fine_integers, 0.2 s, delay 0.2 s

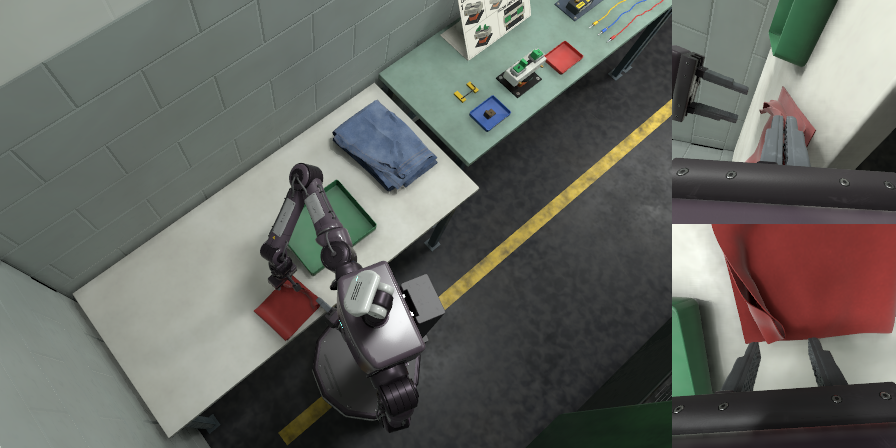R 250 -342 78, 4 2 -100, 91 42 5, 50. L 143 -230 28, 39 -90 -17, -33 3 -94, 2. Base. Camera 298 264 2206, -14 -33 -93, -93 38 1
25003,-34181,7830,16769,26277,647,5050,14255,-23050,2804,-8152,22033,-19770,226,0,0,0

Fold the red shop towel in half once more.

26865,-32356,6496,16241,26878,35,14,14369,-23024,2782,-8147,22036,-19767,0,-5,-5,3
